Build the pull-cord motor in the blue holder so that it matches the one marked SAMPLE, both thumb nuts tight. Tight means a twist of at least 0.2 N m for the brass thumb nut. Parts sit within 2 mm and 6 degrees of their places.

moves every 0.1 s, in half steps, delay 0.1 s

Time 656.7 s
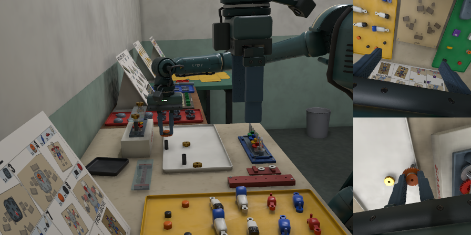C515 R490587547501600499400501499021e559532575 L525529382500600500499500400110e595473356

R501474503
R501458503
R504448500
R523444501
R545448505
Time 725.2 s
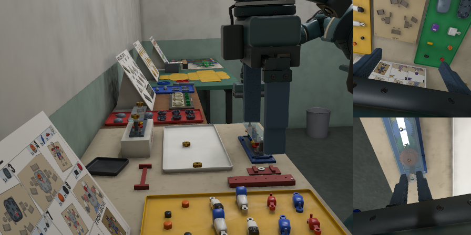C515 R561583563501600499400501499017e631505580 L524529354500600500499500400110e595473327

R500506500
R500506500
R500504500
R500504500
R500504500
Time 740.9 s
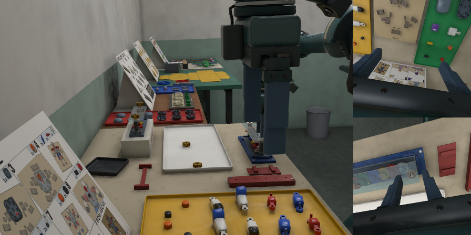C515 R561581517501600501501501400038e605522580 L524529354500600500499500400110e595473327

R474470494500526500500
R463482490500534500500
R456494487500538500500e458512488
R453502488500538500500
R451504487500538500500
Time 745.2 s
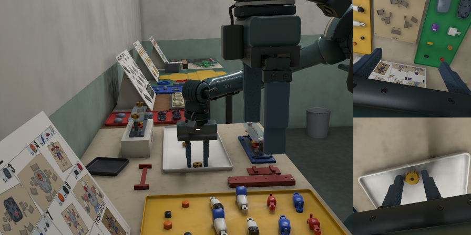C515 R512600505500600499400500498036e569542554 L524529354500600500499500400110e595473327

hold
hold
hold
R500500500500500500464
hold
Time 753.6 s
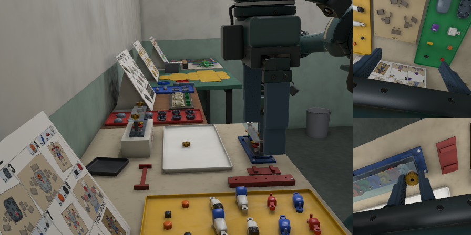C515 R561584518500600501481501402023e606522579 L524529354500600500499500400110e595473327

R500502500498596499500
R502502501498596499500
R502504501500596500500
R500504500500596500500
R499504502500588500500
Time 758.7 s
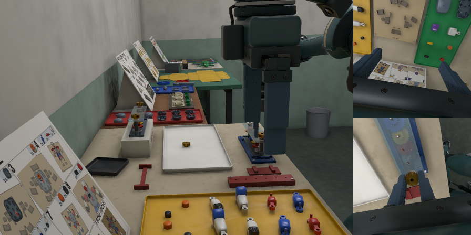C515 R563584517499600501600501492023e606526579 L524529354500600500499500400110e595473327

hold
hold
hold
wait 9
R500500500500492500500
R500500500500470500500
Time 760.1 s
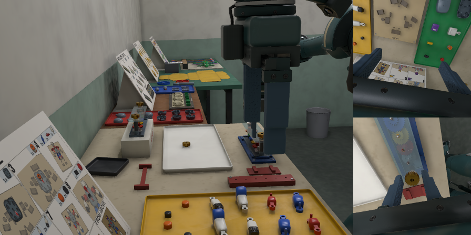C515 R563584517499600501600501493036e606526579 L524529354500600500499500400110e595473327

R500500500500448500500
R500500500500438500500
R500500500500438500500
R500500500500438500500
R500500500500438500500
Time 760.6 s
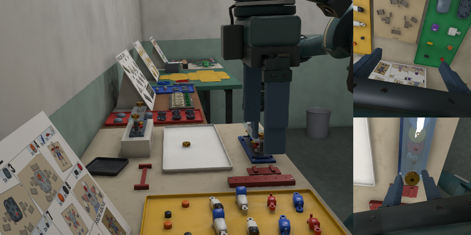C515 R563584518499600500591501541036e606526579 L524529354500600500499500400110e595473327

R500500500500438500500
R499500502500440500500
R499500502500440500500
R500500500500438500500
R501500498500438500500
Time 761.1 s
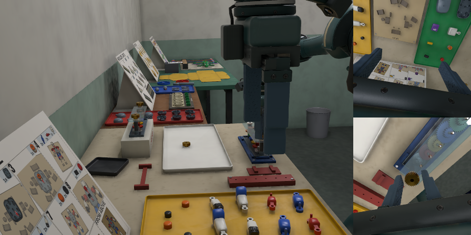C515 R563584518499600500554501584036e606526579 L524529354500600500499500400110e595473327

R501500498500438500500
R500500500500438500500
R500500500499438502500
R500500500499438502500
R502500501500438500500
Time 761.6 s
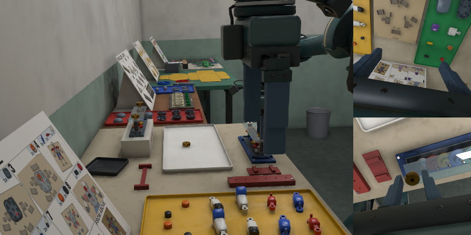C515 R563584519499600499498501600036e606526579 L524529354500600500499500400110e595473327

R499500502500438500500
R499500502500440500500
R500500500502440501500
R500500500502438501500
R500500500500438500500
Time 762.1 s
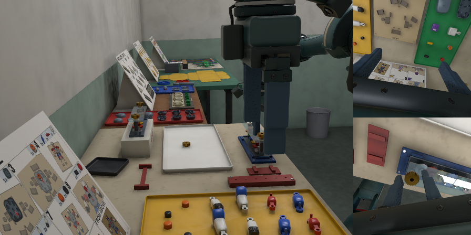C515 R563584519499600499444500583036e606525579 L524529354500600500499500400110e595473327

R500500500500438500500
R500500500500438500500
R501500498500438500500
R501500498500438500500
R500500500500438500500
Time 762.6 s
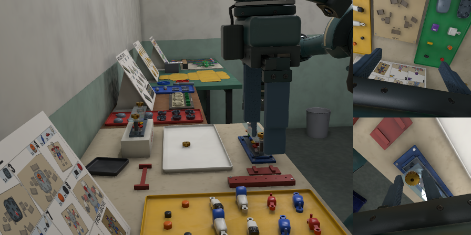C515 R562584519500600499407500538036e606525579 L524529354500600500499500400110e595473327

R500500500500446500500
R500500500500470500500
hold
hold
hold
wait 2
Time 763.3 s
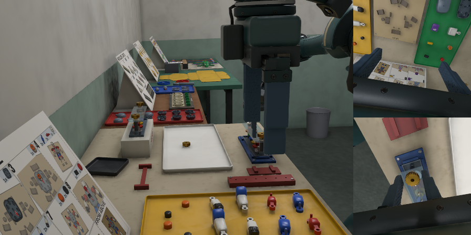C515 R562584519500600499400500508036e606525579 L524529354500600500499500400110e595473327

hold
R497500501500500500492
hold
R500500500
R500500500500500500492
hold
R500500500500500500492
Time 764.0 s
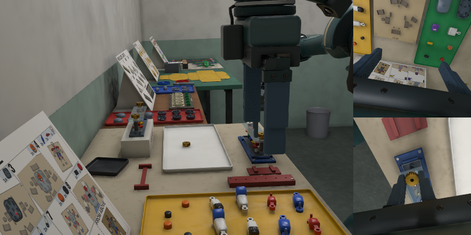C515 R562584519500600499400500508024e606525579 L524529354500600500499500400110e595473327

hold
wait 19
R500500500500504500500
R500500500500516500500
R500500500500526500500
R500500500500530500500
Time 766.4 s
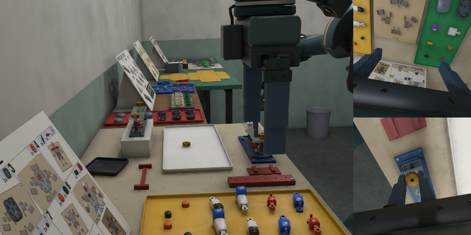C515 R562584519500600499401500513023e606525579 L524529354500600500499500400110e595473327

R500500500500530500500
R500500500500530500500
R500500500500532500500
R500500500500532500500
R500500500500530500500
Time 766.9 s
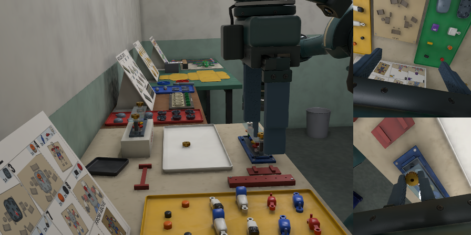C515 R562584519500600499409500541023e606526579 L524529354500600500499500400110e595473327

R500500500500530500500
R500500500500530500500
R500500500500530500500
R500500500500532500500
R500500500500532500500
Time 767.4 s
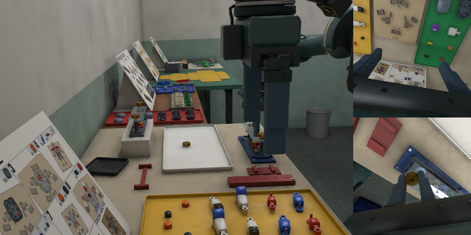C515 R562584519500600499424500565023e606526579 L524529354500600500499500400110e595473327

R500500500500530500500
R500500500500530500500
R500500500500530500500
R500500500500530500500
R500500500500526500500
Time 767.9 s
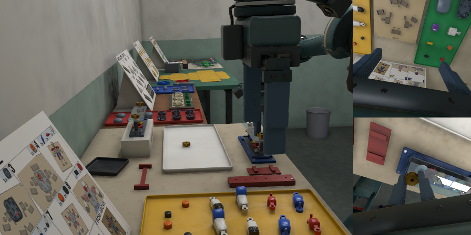C515 R562584519499600499446500584023e606526579 L524529354500600500499500400110e595473327

R500500500500516500500
hold
hold
R502500501500508500500
R502500501498536499500
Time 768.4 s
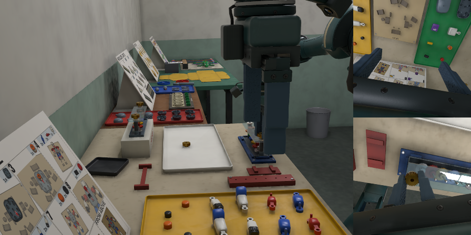C515 R563584519499600499457500590023e606526579 L524529354500600500499500400110e595473327

R500502500498562499500
R499502502500574500500
R500500500500574500500
R500500500500574500500
R500500500500574500500
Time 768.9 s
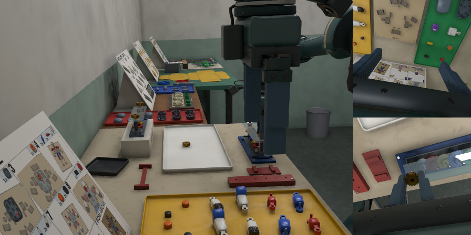C515 R563584519499600499509501600023e607527579 L524529354500600500499500400110e595473327

R500500500500574500500
R500500500500574500500
R500500500500574500500
R500500500500574500500
R500500500498576499500
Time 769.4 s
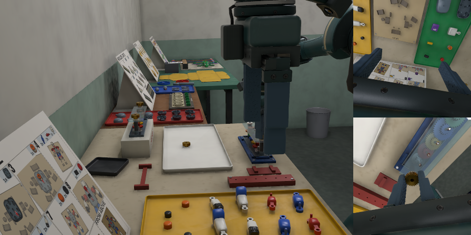C515 R563584518499600500570501571023e607528579 L524529354500600500499500400110e595473327

R500500500498576499500
R500500500500574500500
R501500498500574500500
R501500498500564500500
R500500500500536500500
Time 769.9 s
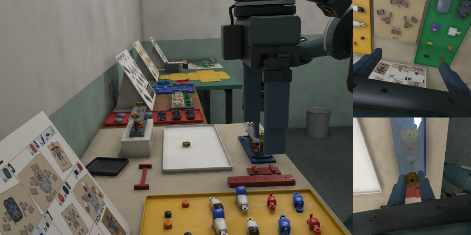C515 R563584517499600500600501509023e607528579 L524529354500600500499500400110e595473327

R500500500500512500500
hold
hold
R500500500500500500515
R500500500500500500513
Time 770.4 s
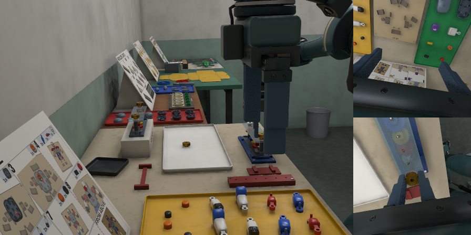C515 R563584517499600501600501492023e607529579 L524529354500600500499500400110e595473327

hold
hold
hold
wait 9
R500500500500492500500
R500500500500470500500
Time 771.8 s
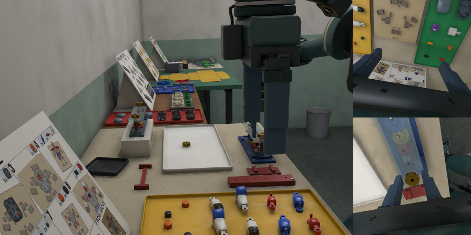C515 R563584517499600501600501493036e607529579 L524529354500600500499500400110e595473327

R500500500500448500500
R500500500500440500500
R500500500500438500500
R500500500500438500500
R498500499500438500500
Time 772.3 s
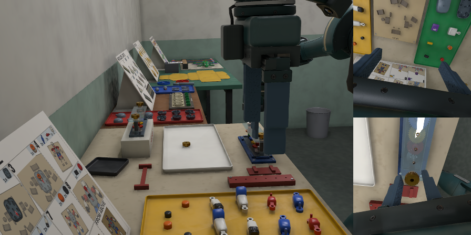C515 R563584518499600500591501541036e607528579 L524529354500600500499500400110e595473327

R498500499500438500500
R500500500500438500500
R500500500500438500500
R500500500500438500500
R500500500500438500500
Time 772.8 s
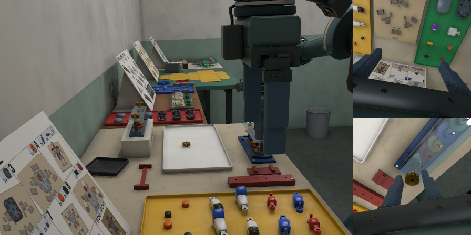C515 R563584518499600500553501585036e607528579 L524529354500600500499500400110e595473327

R500500500499440502500
R500500500499440502500
R500500500500438500500
R500500500500438500500
R500500500500438500500
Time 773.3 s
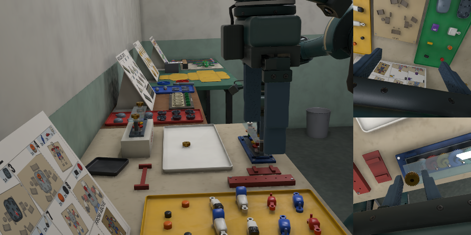C515 R563584519499600499498501600036e607528579 L524529354500600500499500400110e595473327

R502500501502438501500
R500500500500438500500
R501500498500438500500
R500500500500438500500
R500500500500438500500
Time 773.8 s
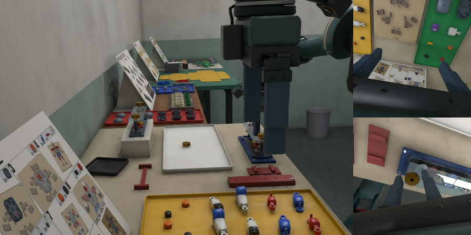C515 R563584519500600499444501583036e607527579 L524529354500600500499500400110e595473327

R500500500500440500500
R500500500500440500500
R500500500500438500500
R500500500500438500500
R500500500500438500500
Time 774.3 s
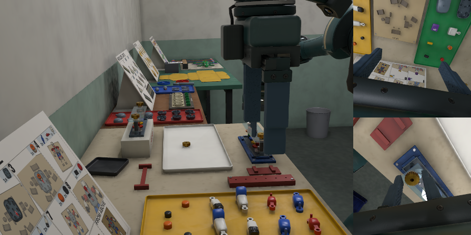C515 R562584519500600499408501538036e607527579 L524529354500600500499500400110e595473327

R500500500500446500500
R498500499500470500500
R498500499500490500500
R500500500
hold
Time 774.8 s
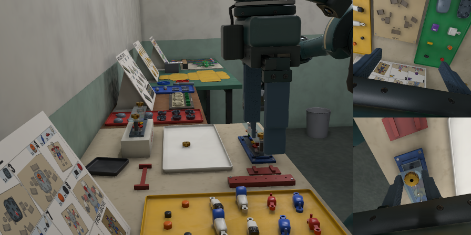C515 R562584519501600499400501508036e606527579 L524529354500600500499500400110e595473327

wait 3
R500500500500500500492
hold
hold
R500500500500500500492
hold
R500500500500500500492
